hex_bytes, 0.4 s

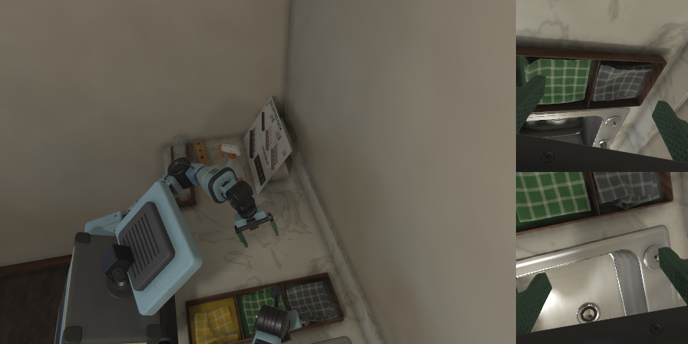R 96 1166 485, 24 92 30, 93 -31 21, 110. L 19 1168 815, 36 90 -24, 93 -31 21, 110. Base. Camera 1396, 1 71 70, 100 -1 0

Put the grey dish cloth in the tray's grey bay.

done
